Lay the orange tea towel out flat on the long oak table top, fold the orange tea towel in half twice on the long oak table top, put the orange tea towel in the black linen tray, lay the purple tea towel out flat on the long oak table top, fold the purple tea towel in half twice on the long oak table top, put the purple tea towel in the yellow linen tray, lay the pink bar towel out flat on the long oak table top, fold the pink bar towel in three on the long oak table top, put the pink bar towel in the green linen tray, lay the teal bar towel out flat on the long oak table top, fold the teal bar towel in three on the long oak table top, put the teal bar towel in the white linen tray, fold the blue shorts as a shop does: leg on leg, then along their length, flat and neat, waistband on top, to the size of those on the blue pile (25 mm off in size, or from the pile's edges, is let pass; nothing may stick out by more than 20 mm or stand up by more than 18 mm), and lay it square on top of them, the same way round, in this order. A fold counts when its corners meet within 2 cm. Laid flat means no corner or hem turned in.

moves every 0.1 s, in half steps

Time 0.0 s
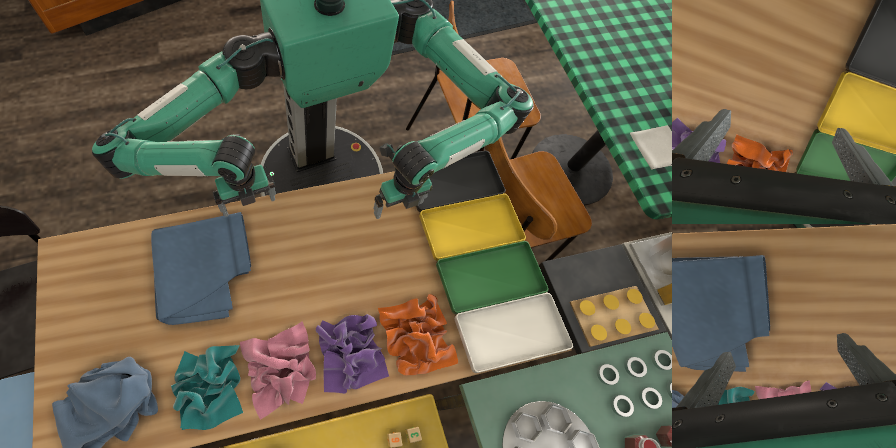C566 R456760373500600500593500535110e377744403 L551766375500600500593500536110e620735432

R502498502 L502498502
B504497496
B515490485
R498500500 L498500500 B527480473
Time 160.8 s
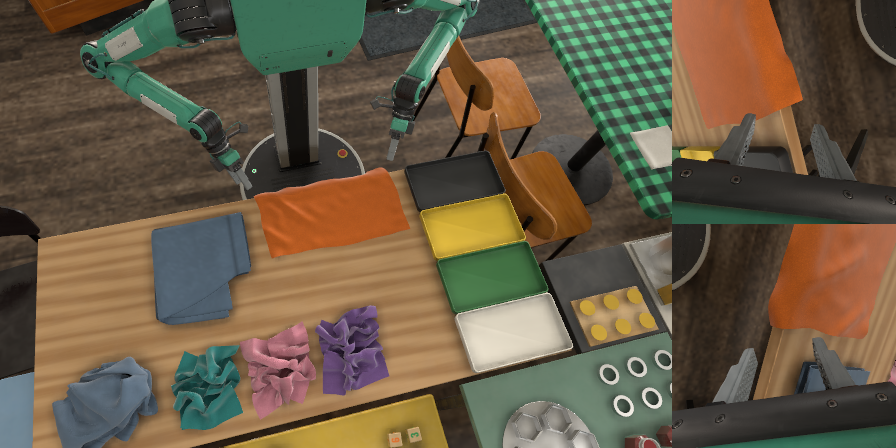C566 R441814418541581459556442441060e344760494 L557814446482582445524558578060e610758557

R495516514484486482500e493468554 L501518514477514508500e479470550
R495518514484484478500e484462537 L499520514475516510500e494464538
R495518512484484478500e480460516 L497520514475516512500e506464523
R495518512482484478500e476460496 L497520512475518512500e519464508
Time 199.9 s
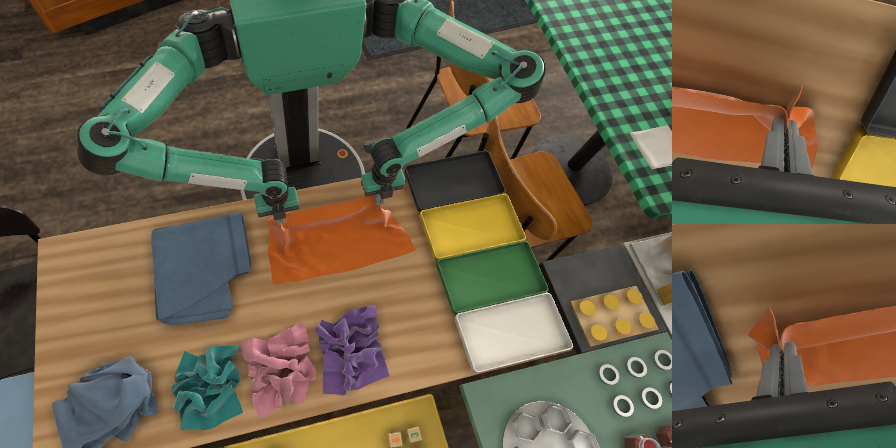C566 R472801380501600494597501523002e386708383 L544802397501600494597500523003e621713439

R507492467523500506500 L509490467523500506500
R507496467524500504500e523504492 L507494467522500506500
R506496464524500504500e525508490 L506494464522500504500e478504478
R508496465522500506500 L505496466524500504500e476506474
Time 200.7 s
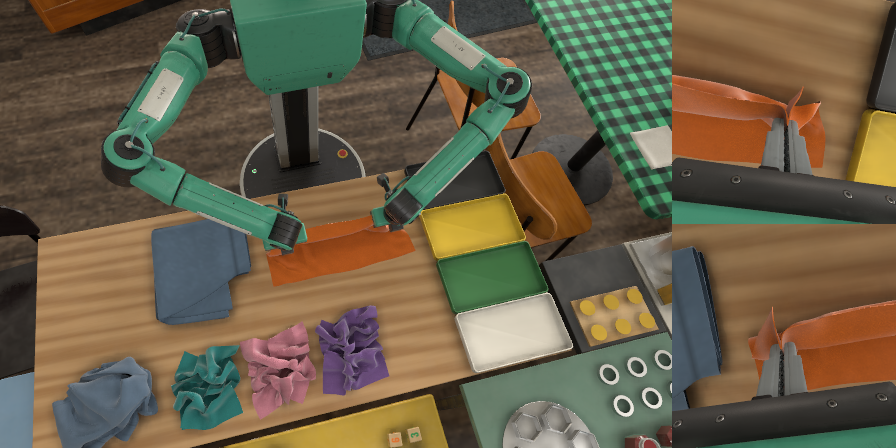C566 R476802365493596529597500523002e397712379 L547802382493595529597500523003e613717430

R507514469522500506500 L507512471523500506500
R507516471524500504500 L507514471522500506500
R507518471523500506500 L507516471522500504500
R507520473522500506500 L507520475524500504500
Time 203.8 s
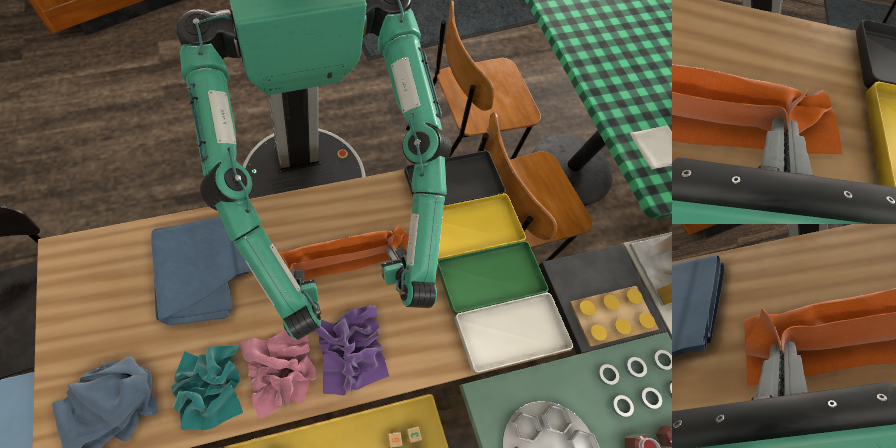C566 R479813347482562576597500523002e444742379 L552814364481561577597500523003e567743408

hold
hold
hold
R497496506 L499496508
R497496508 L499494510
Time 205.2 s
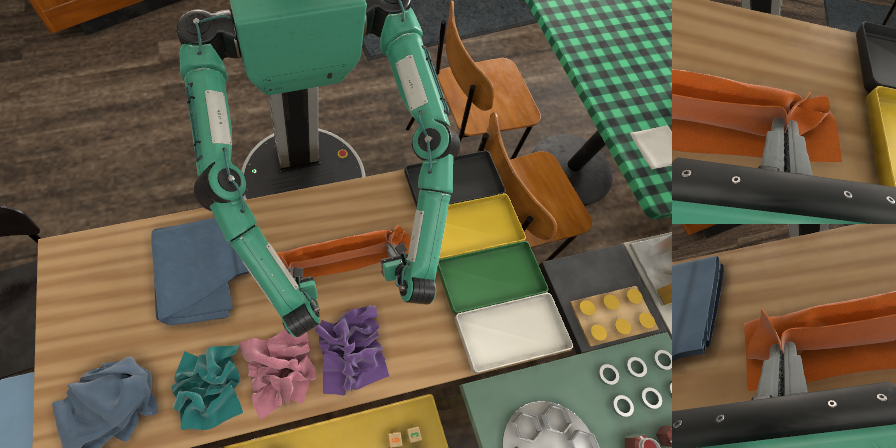C566 R478814349482562576597501523002e441741378 L552814368481561577597500524003e573740409

R495500510 L501500512e506510503
hold
hold
hold
hold
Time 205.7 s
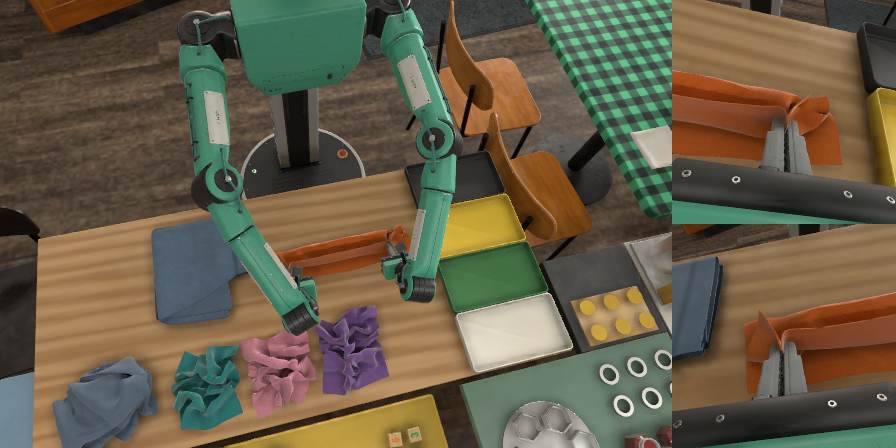C566 R478814350482562576597500523002e439741377 L552815368481561577597500524003e575740410

R498498504500500500540 L502496504500500500540
R498498504500500500540 L502498504500500500540
R498498504500498500540 L500498504500500500540
R500496504500498500535 L498498504500500500538
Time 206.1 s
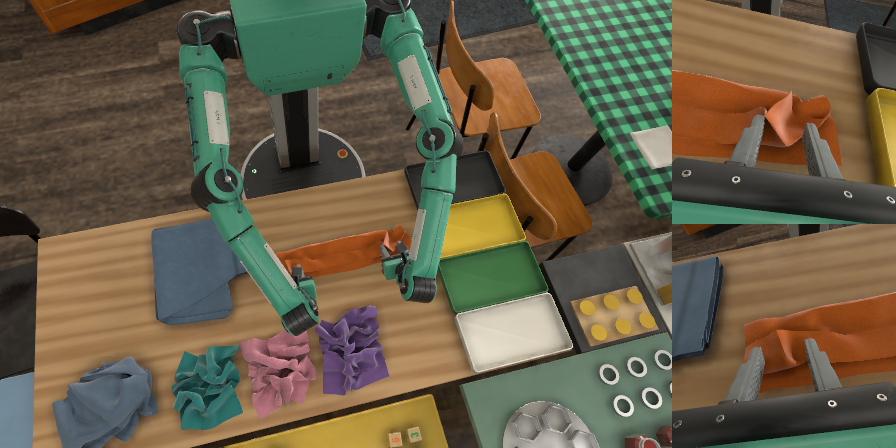C566 R478814350482562577597500523053e439741377 L552815368481561577597500524043e575740410

hold
hold
hold
hold
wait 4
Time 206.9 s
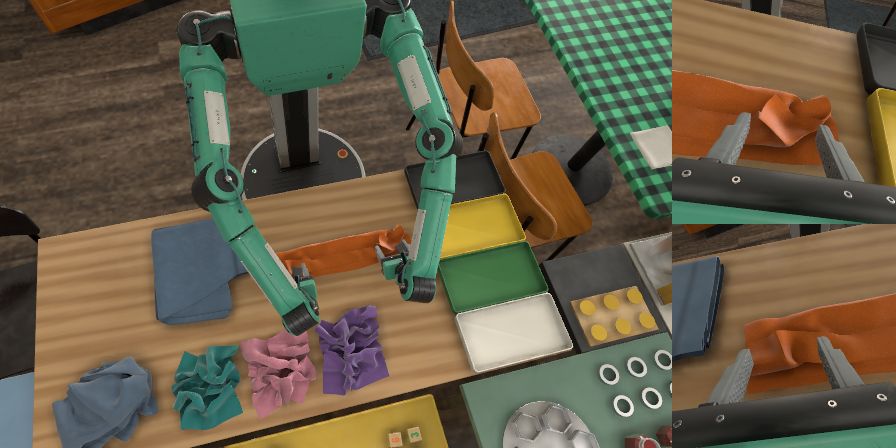C566 R478814350481562577597500524069e439741377 L552815368481561577597500524070e575740410

R500498502 L500498502
L500498500
L500498502
hold
R498498504
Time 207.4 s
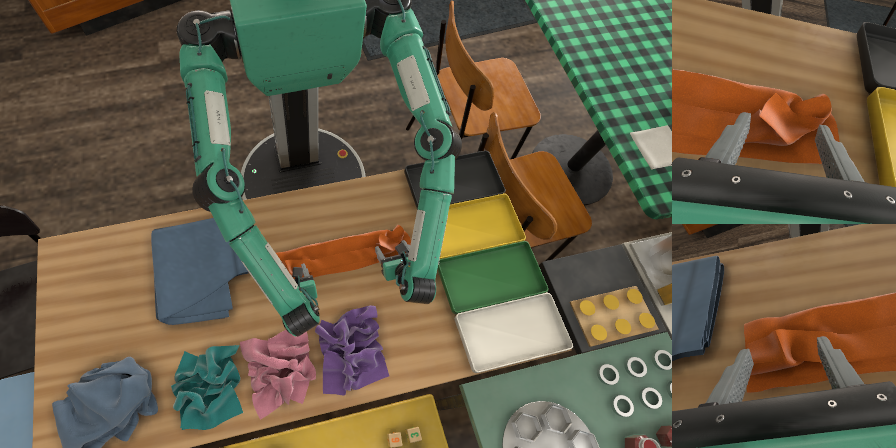C566 R478814350481562577597500524069e440741378 L552815368481561577597500524070e574741410

R498496504498500500540 L500494504496500500540
R496482502484500496500 L498480500482502494500
R496464500469500493500 L498464498469500491500
R494450499461502490500e427402485 L496452498463500490500
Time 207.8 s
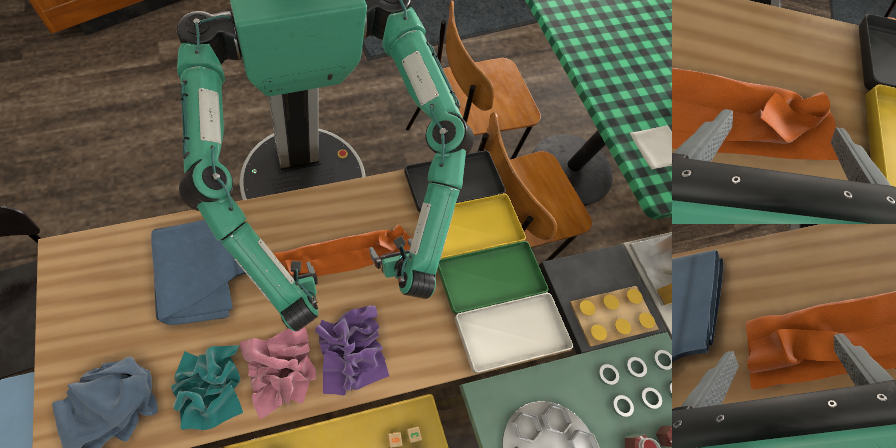C566 R478811349483570569597500524109e431732375 L552811367484570569597499523110e582731411

R496452502461502490500e432412495 L496454500463500492500e564434526
R493466507465500490500e430440501 L495468506463500492500e559448530
R490482515467500491500e427464505 L495482514467498493500
R488488521469500493500e435468508 L492490521469500493500
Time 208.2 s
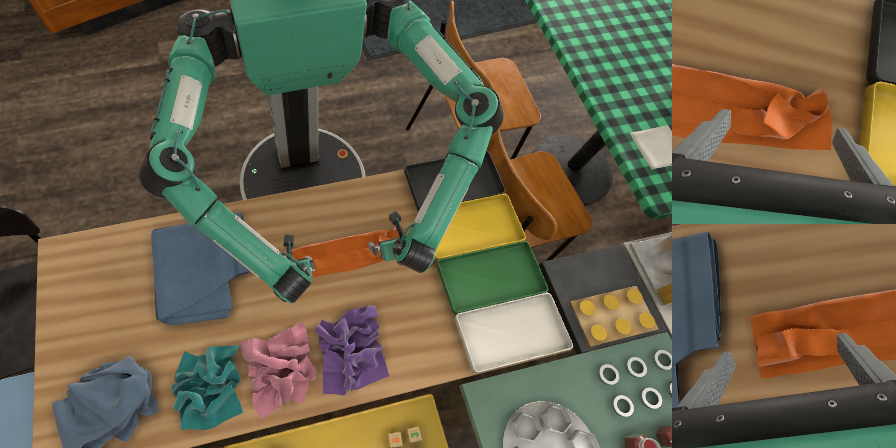C566 R477804351488587548597500523109e415717375 L551805368489587548597500523110e595717417

R488484521469500493500 L492488523469500493500
R490484523469500491500 L494486523469500493500
R492484523469500491500 L494484522469500493500
R490486523469500493500 L492484521469500493500
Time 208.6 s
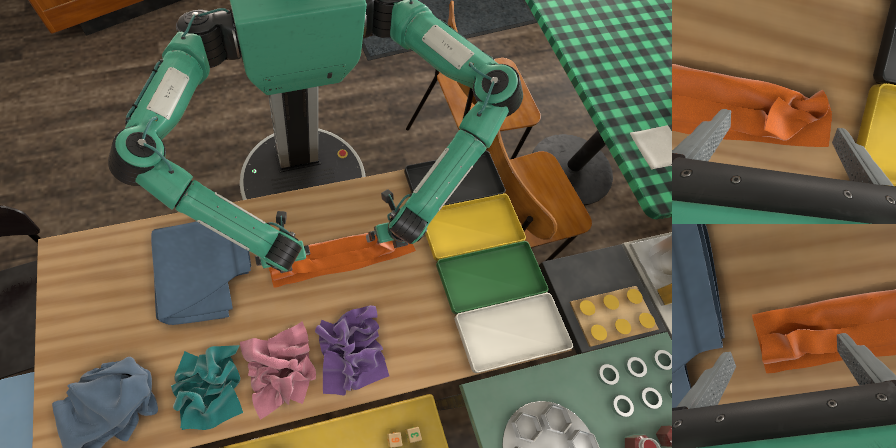C566 R474801355494596526597500523109e402708378 L549802373494596526597500523110e603707424

R490486521469500493500 L492486523469500493500
R490486521469500491500 L494486523469500493500e522472526
R490486521471500491500 L494486522471500493500e524488524
R492490515482500496500 L495490514482500496500e517500514
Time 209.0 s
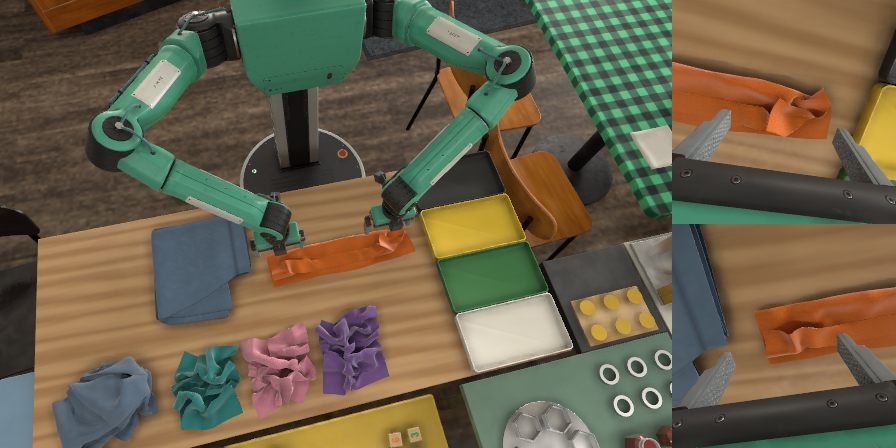C566 R472799359499600503597500523109e394700382 L547800377499600503597500523110e609700430

R499494506494500499500e496502502
Re500510498 L500500500500500500500
hold
R500498502500500500460 L500496502498498500460
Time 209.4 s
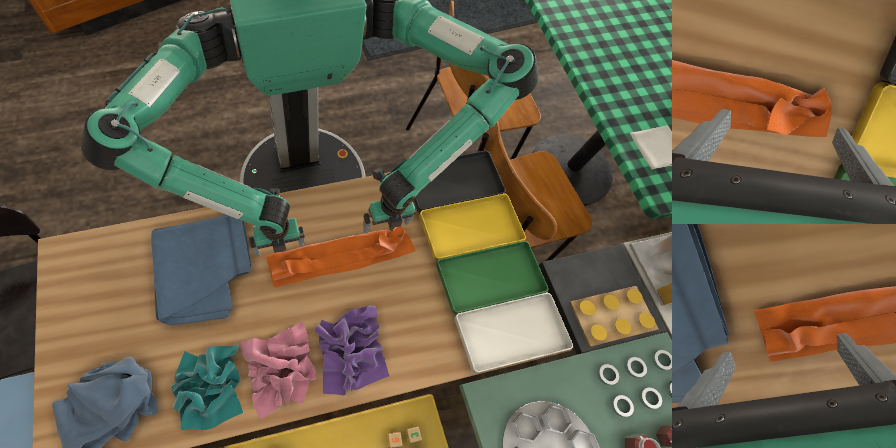C566 R472799360500600500597500523109e393700383 L547799377500600501597500523110e610700431

R500502500500500500460 L497500508492486501460
R500506496500500500460 L495502510486474503460
R502508496500500500460 L495504510484468502460
R504508496 L497504510484468502474e515508510
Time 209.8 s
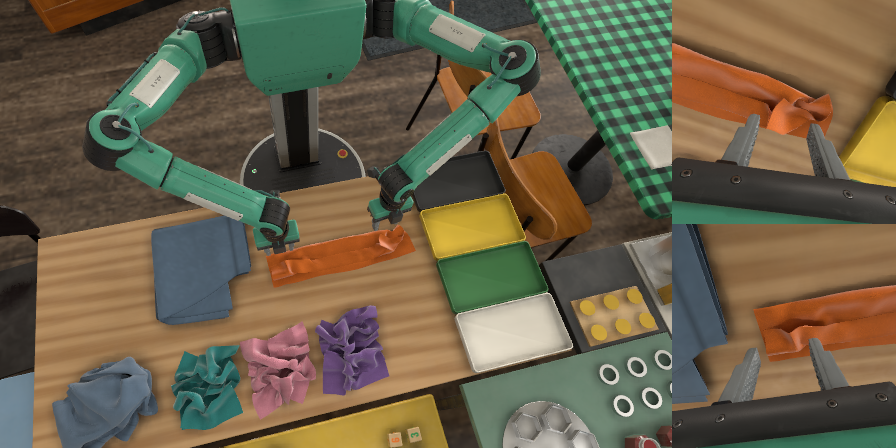C566 R472800359500600500597500523042e393701382 L546800378499600492592504538041e611699432

R505508494 L497504512483468504500e523522512
R503508494 L497502514483466504500e519520512
R503508494 L499502512483466504500e509510507
R502508496 L497502510484468502500
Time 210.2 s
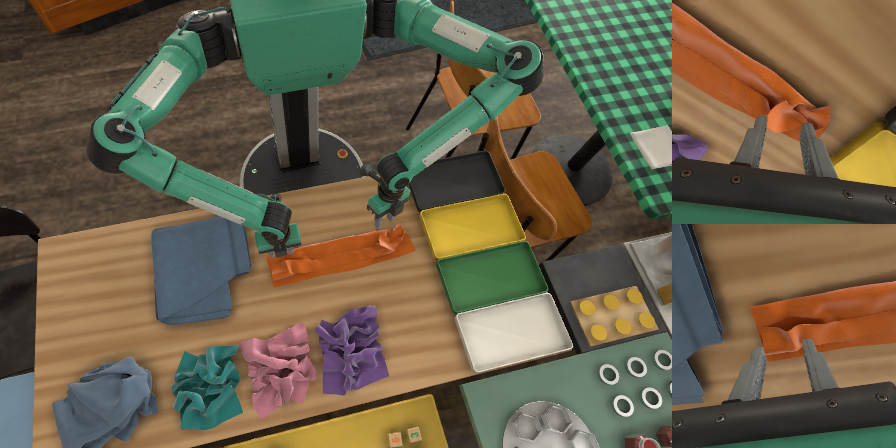C566 R473802357500600500597500523040e395702381 L546801381500598480580512559036e615702435

R502508496 L497504510484468502500
R503510494 L497504512484468502500
R503508494 L497502512484466502500
R502508496 L497502512483466504500
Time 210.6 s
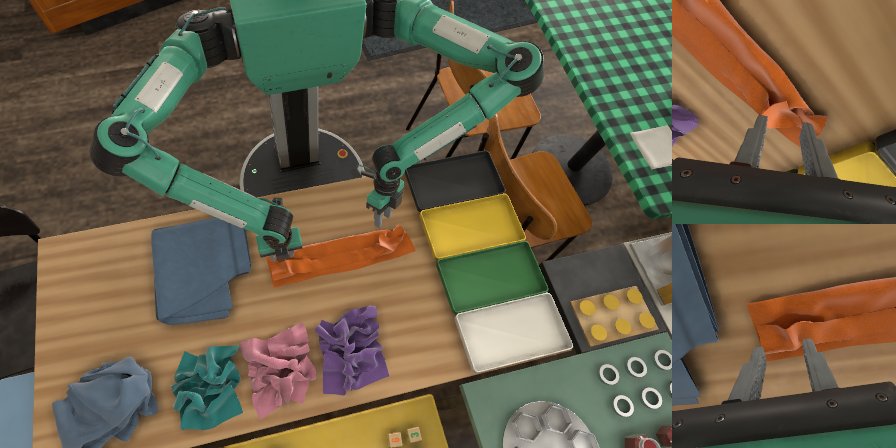C566 R474804356500600500597500523040e396704381 L545802382504595469563522574036e616703435

R502510496 L497502512483468504500
R502510496 L499502512481468504500
R502508496 L497504508481470506500
R502508496 L497510506481472510500e504528498
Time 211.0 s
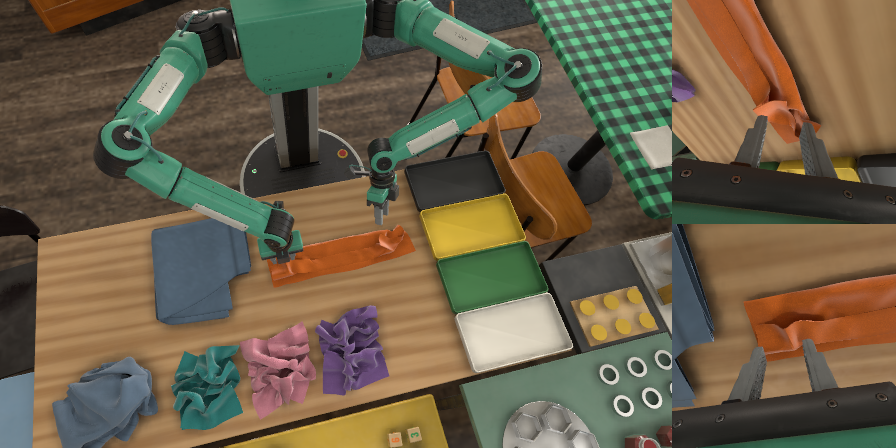C566 R474807355500600500597500523040e397706380 L545803384509590458543534583036e617709435

R502508496 L497510506481474512500
R502510498 L497510506481476514500
R502508498 L497508506481476514500
R502508496 L500508504481474514500
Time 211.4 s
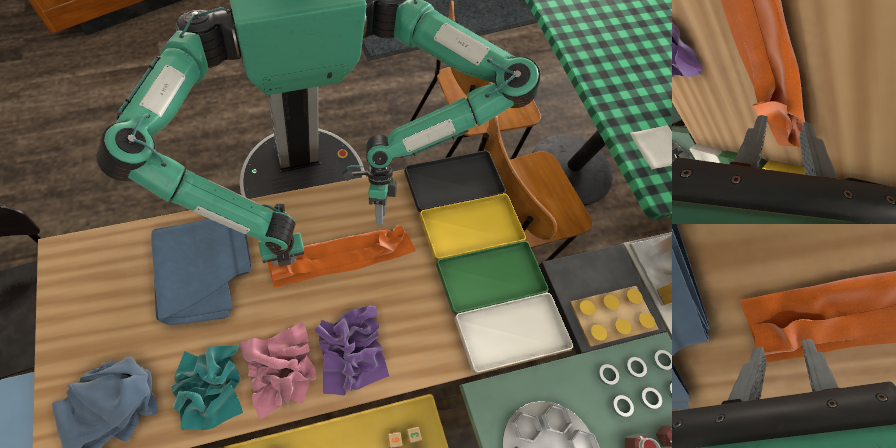C566 R475809354500600500597500523040e399707379 L545805385509585448523549584036e619716436

R502508496500500498500 L497510506481474514500
R502508496 L497512506481474512500
R502506496 L497510506481474512500
R502508496 L497510506479474514500
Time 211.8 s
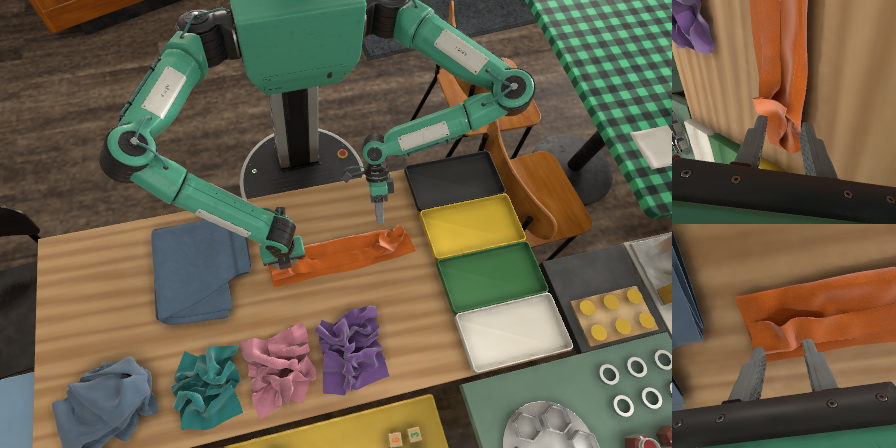C566 R476811352500600500597499523040e399709379 L544808386512578438501562578036e620726437

R502508498 L499510508479476514500
R502508500 L499508508481478512500e492538497
L500504504489484507500
hold
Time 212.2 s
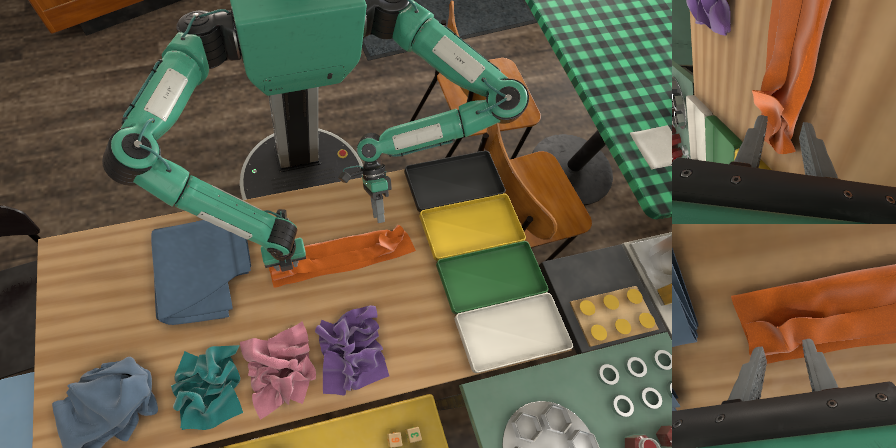C566 R476813352500600500597500523040e400711379 L544810387516571431484571569036e619734437

hold
hold
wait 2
R500500500
L500500500
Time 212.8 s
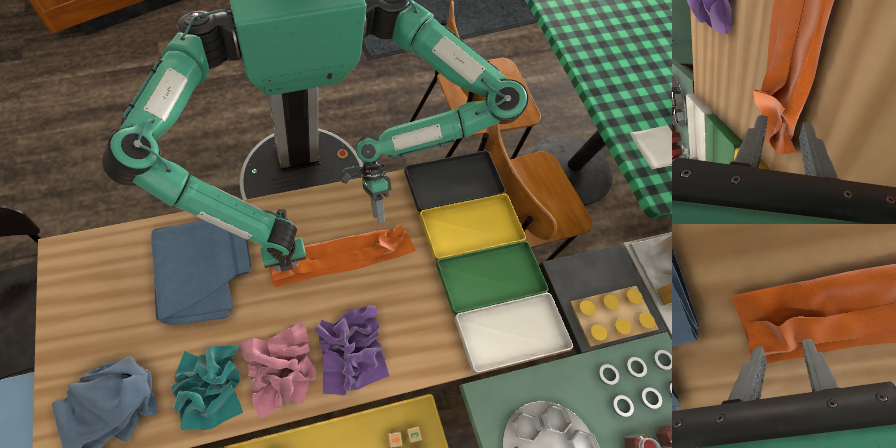C566 R476813352500600500597499523040e400710379 L544810387517571431483571569036e619734437

hold
hold
hold
R500498502498498500500 L501498492512506499508
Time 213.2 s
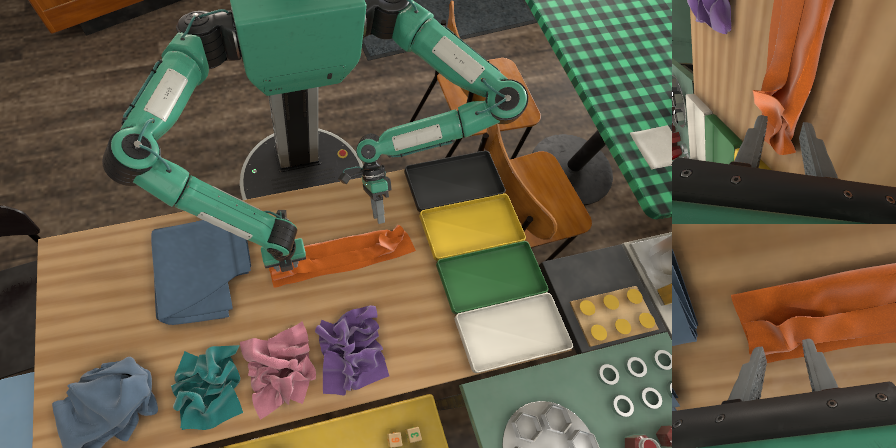C566 R476813352500600500597499523040e400711379 L544810386517571432484570570036e619734437

R500496504498496500500 L504496480526512501500
R499496506500496500500 L507494475530512501500
R499498506500494500500 L506494477530512501500
R499498506500494500500 L504492478532512501500
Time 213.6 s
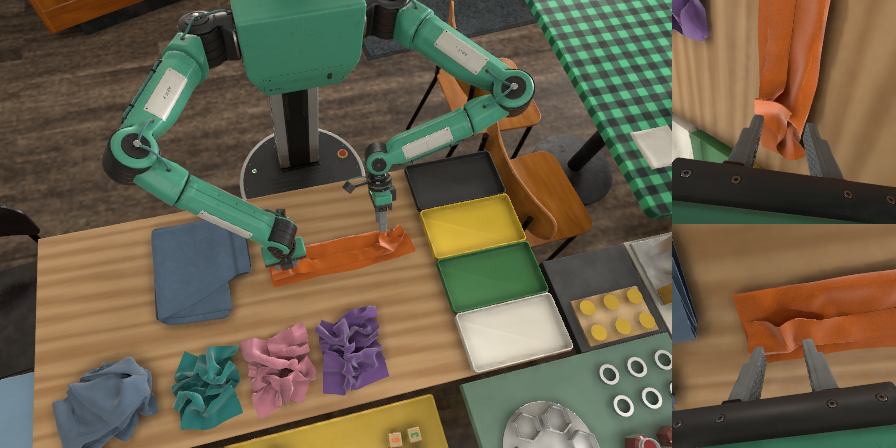C566 R476813352500600500596500527040e400710379 L546809381511585448491553584044e620726437

R498498504500494500500 L504492478532512501500
R498498504500494500500 L506492478532514501500e485462486
R499498506 L506494478532514501500
R499498508498494500500 L506492478530512501500
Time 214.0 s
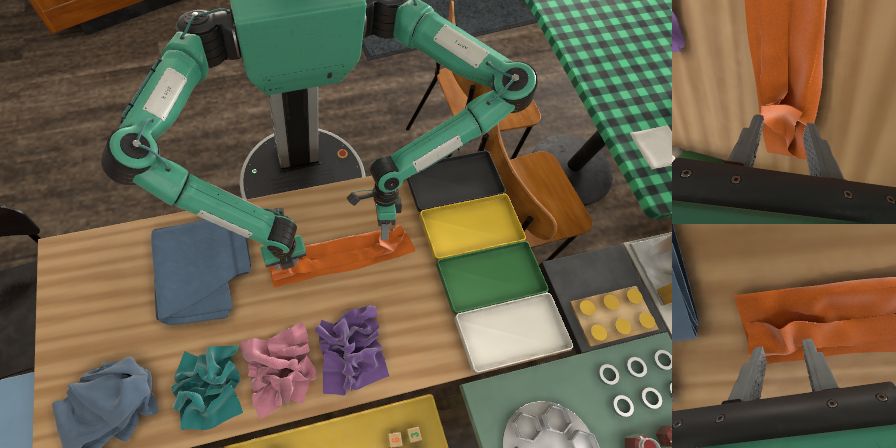C566 R476813353500600500595500531040e400710379 L547808376506595469499531595044e618718435

R499500506498494502500 L506494478530512501500
R499498506500492500500 L506500478530514501500
R499500508500488500500 L506510478528516503500
R497502510500486500500 L504514478528516505500
